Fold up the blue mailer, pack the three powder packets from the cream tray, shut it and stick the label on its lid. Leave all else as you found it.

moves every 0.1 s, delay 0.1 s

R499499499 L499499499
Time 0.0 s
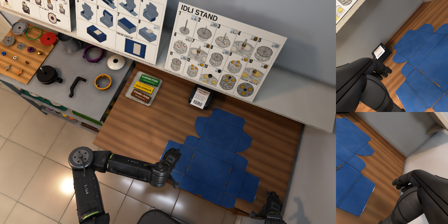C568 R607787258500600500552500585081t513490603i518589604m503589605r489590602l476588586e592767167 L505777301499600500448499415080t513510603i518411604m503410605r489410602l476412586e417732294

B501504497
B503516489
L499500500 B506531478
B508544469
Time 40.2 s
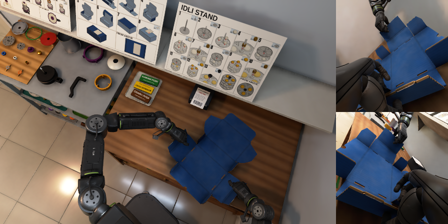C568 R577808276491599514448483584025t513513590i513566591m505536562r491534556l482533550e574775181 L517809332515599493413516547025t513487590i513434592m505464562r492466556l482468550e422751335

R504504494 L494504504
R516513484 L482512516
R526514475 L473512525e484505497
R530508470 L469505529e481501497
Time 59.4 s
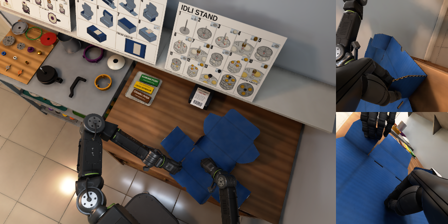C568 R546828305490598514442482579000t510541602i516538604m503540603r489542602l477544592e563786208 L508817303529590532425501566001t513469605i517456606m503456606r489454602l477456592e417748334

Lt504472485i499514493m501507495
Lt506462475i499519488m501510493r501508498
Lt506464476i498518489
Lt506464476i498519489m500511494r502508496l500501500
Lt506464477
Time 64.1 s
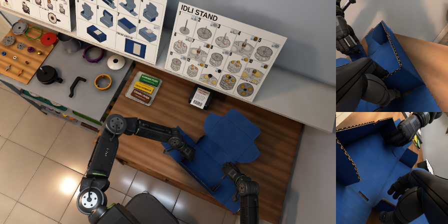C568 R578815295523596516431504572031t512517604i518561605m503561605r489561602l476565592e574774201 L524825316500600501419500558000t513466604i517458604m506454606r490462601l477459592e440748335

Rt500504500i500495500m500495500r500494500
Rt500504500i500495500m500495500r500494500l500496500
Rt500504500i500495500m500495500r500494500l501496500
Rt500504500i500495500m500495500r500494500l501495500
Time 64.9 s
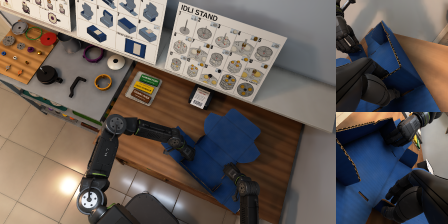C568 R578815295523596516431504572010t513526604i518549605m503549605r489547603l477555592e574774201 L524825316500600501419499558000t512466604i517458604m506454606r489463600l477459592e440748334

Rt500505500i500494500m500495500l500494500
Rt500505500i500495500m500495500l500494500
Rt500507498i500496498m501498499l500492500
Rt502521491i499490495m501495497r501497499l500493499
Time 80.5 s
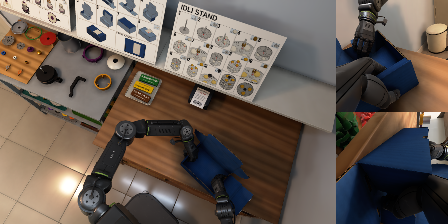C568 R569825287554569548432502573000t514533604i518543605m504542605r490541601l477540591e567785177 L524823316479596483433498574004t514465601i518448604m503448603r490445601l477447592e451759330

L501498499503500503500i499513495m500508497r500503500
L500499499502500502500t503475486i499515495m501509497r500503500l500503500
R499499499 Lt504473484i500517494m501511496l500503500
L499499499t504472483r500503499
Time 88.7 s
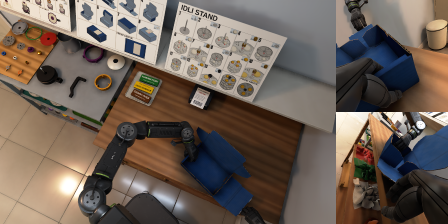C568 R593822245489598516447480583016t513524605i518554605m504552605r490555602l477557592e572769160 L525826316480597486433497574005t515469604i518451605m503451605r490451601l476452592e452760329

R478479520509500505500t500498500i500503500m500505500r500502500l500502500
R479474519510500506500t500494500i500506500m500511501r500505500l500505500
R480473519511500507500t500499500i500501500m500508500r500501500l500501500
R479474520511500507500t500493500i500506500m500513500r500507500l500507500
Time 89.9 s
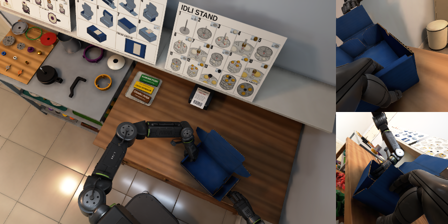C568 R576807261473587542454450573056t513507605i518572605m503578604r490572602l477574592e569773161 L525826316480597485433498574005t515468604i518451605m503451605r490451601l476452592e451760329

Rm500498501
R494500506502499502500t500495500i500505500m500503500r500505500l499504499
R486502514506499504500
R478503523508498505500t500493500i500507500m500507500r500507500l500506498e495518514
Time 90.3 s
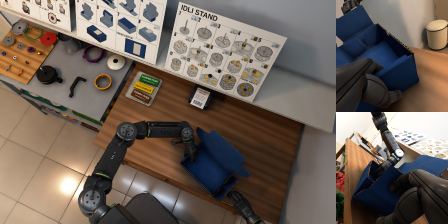C568 R575807262471585544454448572061t513503605i518574606m503579605r490576602l477576591e569775161 L525826316480597485433497574005t515468604i518451605m503451605r490451601l476452592e451760329

R473505528508497505500t500495500i500508500m500502501r500505500l500505498e495519518
R473508528504496503500i500507500m500500501
R476512525500495500500i500506499m500498500
R481514521494495496500t500504500i500497500m500495500r500496500l500496502
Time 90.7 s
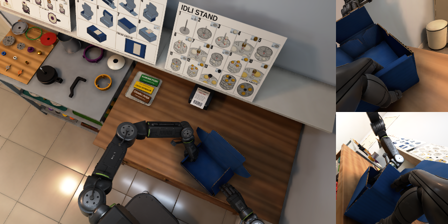C568 R566809271466581548454441567070t512499605i517581606m503581605r490580603l477581589e568780168 L525826316480597486433497574005t515468604i518451605m503451605r490451601l476452592e452760329

R485514517488495493500t500504500
R488511514483496491500i500490500m500495500
R491509512479496491500t500503500i500496500m501495501r500496500l500496501
R493508510477496491500t500508500i500492500r500496500l500493501
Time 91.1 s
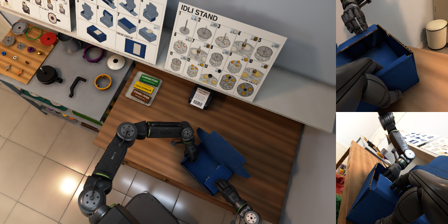C568 R562813275471590533446456572060t513503605i517574605m503576605r490576603l477576591e571779175 L525826316480597486433497575005t515469604i518451605m503451605r490451601l476452592e452760329

R495508510476496493500t500503500i500501500m500500501r500496500
R497509508476496494500t500507500m500501500r500496500l500495500
R498510507476496495500t500502500i500499500m500498500r500495500l500499500
R500513506476495496500t500505500i500495500r500499500
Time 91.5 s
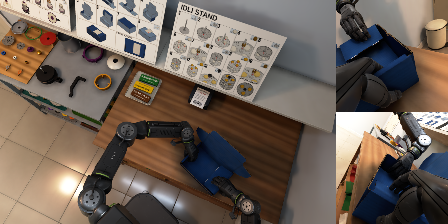C568 R561816277476597507440480578053t513509605i517574605m503575605r490572602l477569592e574776185 L525826316480597486434497575005t515469604i518451605m503451605r490451601l476452592e452760329

R500516505476494496500t500504500i500494500m500496500r500499500l500499500e504491540
R501517504481491497500t500505500i500495500m500496500r500499500l500498500e503490538
R504515501489486499500t500505499i500495499m500495499r500499500l500496500e503488532
R505512498495485501500t500505499i500495499m500495499l500496500e502490523
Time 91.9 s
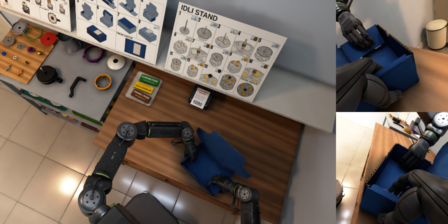C568 R562821277480596483432499574042t513514605i517567605m504570605r490571602l477568592e575773197 L525826316480597486434497575005t515468604i518451605m503451605r490451601l476452592e452760329

Rt500505499i500495500m500495500l500495500
R502503499t500504499i500495500m500495500r500499500l500496500
Rt500504500i500495500m500496500l500497500
Rt500503500i500495500m500496500l500497500
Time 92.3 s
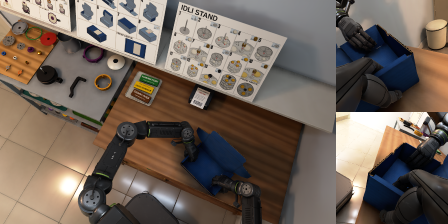C568 R563823277480596480426499567033t513519604i517564605m504566605r490571602l477562592e575771201 L525826316480597486434497575005t515468604i518451605m503451605r490451601l476452592e452760329

Rt500503500i500495500m500496500
Rt500503500i500494500m500496500r500499500l500497500
Rt500504499i500494499m500495499l500497500
Rt500505499i500493499m500495499l500497500
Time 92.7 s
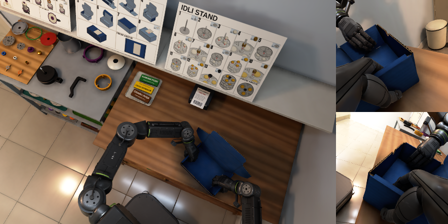C568 R563823277480596480426499567026t513523604i518561605m504563605r490570602l477559592e575771201 L525826316480597486434497575005t515468604i518451605m503451605r490451601l476452592e452760329

Rt500506499i500492499m500495499r500499500l500497500
Rt500506499i500493499r500498500
Rt501507498i500493498m500496499l500498500
Rt501509497i500492498m500496499r500498500l500498500
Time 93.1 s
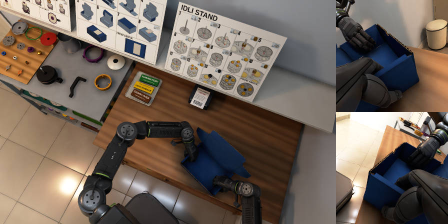C568 R563823277480596480426499567019t513526603i518557605m504558604r490568602l477556592e575771200 L525826316480597486433497575005t515468604i518451605m503451605r490451601l476452592e452760329

Rt501510497r500498500l500498500
Rt501511497i499492498m500496500r500498500
R500500500500500499500t501512497i499491498r500498500
R500501500498500497500t501513496m500496499r500497500l500499500
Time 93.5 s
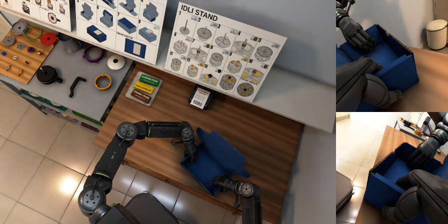C568 R563823277480596480426499567017t513527603i517556605m503557605r490566602l477555592e575771200 L525826316480597486433497574005t515468604i518451605m503451605r490451601l476452592e452760329

R500501500497500496500t501515495i500489498m500495499l500498500e503493504
R500501500496500496500t501516494i500488497m500494498r500497499
R501500501496500497500t502517493i500487496m500493498r500497499
R500500500497500498500t502518493i499487496r500497499l500498499
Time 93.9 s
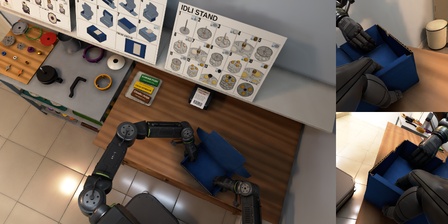C568 R563823276484596477426504567015t513528603i518555605m503556605r490563602l477554592e576769201 L525826316480597486433497575005t515468604i518451605m503451605r490451601l476452592e452760329

Rt502519492i499487496m500493498
hold
Rt503521491i500487496m500494499r500498500
R500500501t503522490i500486495
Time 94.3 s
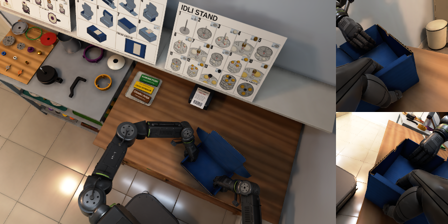C568 R564823276485596475426506567010t513530603i517553605m503553604r490561601l477552591e576769202 L525826316480597486433497574005t515468604i518451605m503451605r490451601l476452592e452760329

Rt503523489i500486495m500494498r500498500
Rt503524489i499486495m501494498r500498500
Rt503523489r500498500
R498501502t503524488i499486495m500495499r500498500e501497502
R498504502501500500500t503526486i500485494m500494498r500498500e501497502
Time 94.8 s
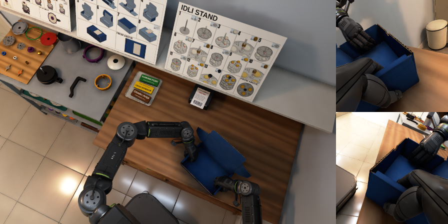C568 R564823276485596475426506567004t513533602i517549604m504550604r490558601l477552591e576769202 L525826316480597486433497574005t515469604i518451605m503451605r490451601l476452592e451760329

R498508502t504527486i500484494r500498500e500498503
R498510502501500501500t504528484i499484493m500493497r500497500e500499503
R498512501t504529483i498483493e499500503
Rt503530482r500497500e499501503
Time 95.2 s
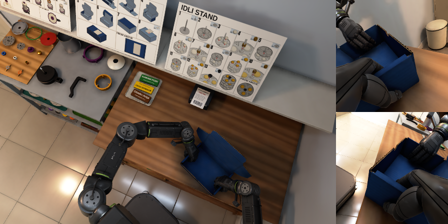C568 R564824276484596477426505567003t514533602i517549604m503549604r490555601l477552591e577767202 L525826316480597486433497574005t515469604i518451605m503451605r490451601l476452592e452760329

Rt504531482i500482492m501492497r500497500l500499500
hold
Rt503531481r500497499
hold
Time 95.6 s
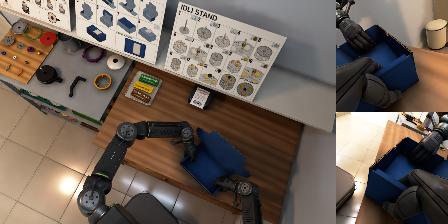C568 R564825276484596477426504567003t515532602i516548604m504548604r490551601l477551591e577767202 L525826316480597486433497575005t515469604i518451605m503451605r490451601l476452592e452760329

hold
R497512501500500501500t503529483i500483492m500493497r500499500
R497515501501500501500t502524488i500486494m500495498r500500501
R497515501t501520491i500489496m500496499r500501501
Rt500518493i499491497m500498500
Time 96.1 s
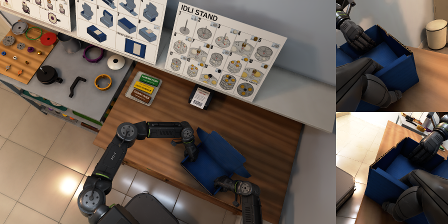C568 R564826277484596479426502567004t516531603i517547604m504548603r490550601l477551591e576768202 L525826316480597486433497575005t515468604i518451605m503451605r490451601l476452592e452760329

R497512500499500501500t499516494i500492498r499500500
Rt499515494i499493497
Rt499515495i499494498m500499500
Rt499514495i499495498l500501500
hold
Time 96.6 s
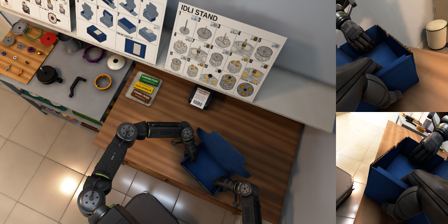C568 R564826277485597480426502567005t516530604i517547604m504548604r489550601l476552591e576768202 L525826316480597486433497575005t515468604i518451605m503451605r490451601l476452592e452760329

Rt498513495
R498509500m500500499 L497506500
R498505499 L496503500
R497502500 L496501500
R497498500t498512496i500496498 L496498500
R495496503498499502500m500499500 L493496502498498501500
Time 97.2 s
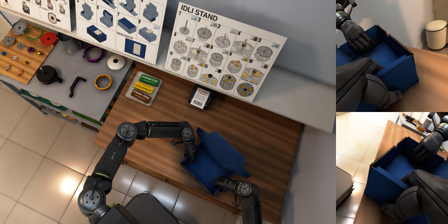C568 R564826277484597479426502567005t515530603i517548604m504548603r489550601l476552591e577768202 L525825316479597485433497575005t514468604i518451605m503451605r490451601l476452592e452760329

R491495509498497502500t499512496i500495498e500493515 L487495504498496501500e488495506
R488495515499495501500i500494498e498491523 L482496507499494500500t500487495i500506498m501503499e481494508
R486496518499493501500e496492528 L478497508499493500500
R488497516500494500500e495495524 L481499507499494500500
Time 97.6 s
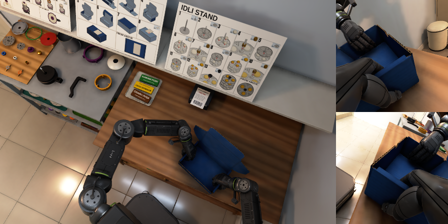C568 R561825281484596477423503564005t515530604i518548604m504549604r489550601l477552591e577766207 L520824318479596484430497571005t514469604i518451605m504451605r490451601l476452592e446758332

Rm500498500e497496517
Rt500512496 L495500501
R499500501m500498499
Ri499493498
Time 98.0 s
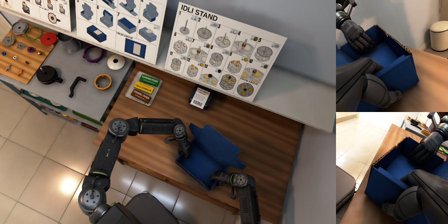C568 R560824283485596477421503561005t515530604i518548604m504548604r489550601l477552591e576764210 L517824319480596482427497569005t514469604i518451605m504451605r490451601l476452592e442758332

hold
B501501499
Lt501486495 B505508495
B512519488
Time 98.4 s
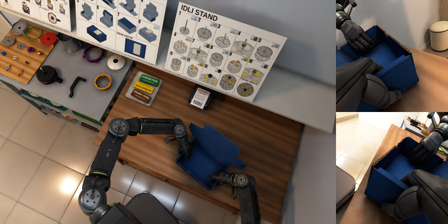C568 R560824284485596477421502561005t515530604i517548605m504548604r489550601l477552591e576764211 L518824319479596482428497569005t514468604i518451605m504451605r490451601l477452592e443758333

B518528482
B518528482
B512519488
hold
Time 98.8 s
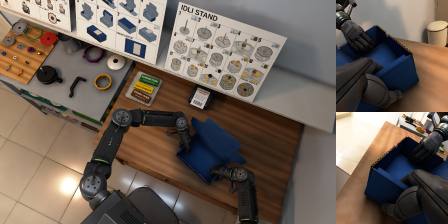C568 R560825293484596477424503565005t515530604i517548605m504548604r489550601l477552591e572764217 L519825330479596483431498572005t515468604i518451605m504451605r490451601l477452592e445758346

hold
hold
hold
hold
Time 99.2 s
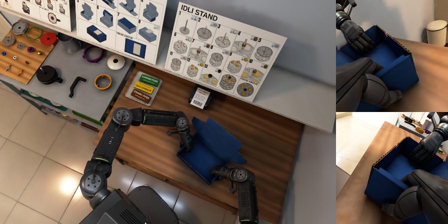C568 R560824290484596478424502565005t515530604i517548605m504548604r489550601l477552591e572764217 L519824328478596483431497572005t515468604i518451605m504451605r490451601l477452592e445758346

hold
Rt502513496
hold
hold
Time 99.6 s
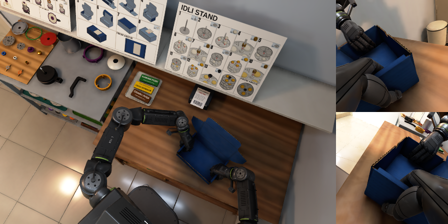C568 R560825291484596477424503565005t515530604i517548605m504548604r489550601l477552591e572764217 L519824328479596483431497572005t515468604i518451605m504451605r490451601l477452592e445758346

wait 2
R499503499 L499503499
R499506499t501510496i500495498 L499506499t501490497i499505499
Rt500503499i500498499m500499500 Lt500497499i500502500m500501500
Rt500499500i500501500m500501500r500501500 L498503500t500501500i500499500m500499500r500499500l500499500
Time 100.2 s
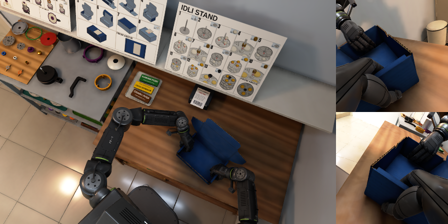C568 R560825291484596478424502565005t515530604i517548605m504548604r489550601l477552591e572765217 L519825328479596484431497573005t515469604i518451605m504451605r490451601l477452592e445758345

R499500500500500501500t500499500m500502500r500502500l500502500 L498501500499499500500m500498500r500498500l500498500
R499499500500499502500m500501500r500501500l500501500 Lt500499500i500500499m500501500r500499500l499500500
R500498500i500501500m500501500r500501500l500502500 L497500500498499500500t500499500m500500499l500499500
R500495500500499502500t500497500i500504500m500504500r500504500l500504500 L497496499t500502500i500497500m500497500r500497500l500497500
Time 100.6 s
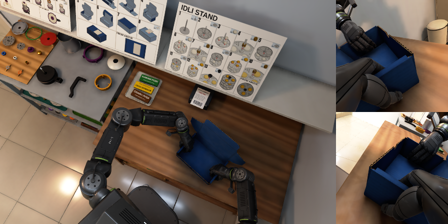C568 R560825291484596478424502565009t515528604i517549605m504550604r489552601l477553591e572765217 L519825328480597484431498572008t515471605i518450605m504450605r490450601l476451592e445758346

R499479500t499489500i500512500m500511501r500510501l500510500e505485500 L498481500t499511499i500489500m500490500r500490501l500489500
R499460500t498487500i500513500m500512501r500511501l500511500e509474497 L499463500t499517499i500483500m500487501r500489501l499488501
R499446499501501500500t498490500e513462495 L498449500500499499500t499513500i500490500m500490500r500490501l500487500
R501444496502502499500e512463489 L496446501501497499500t499502500i500501500m500499500r500499500l501496500
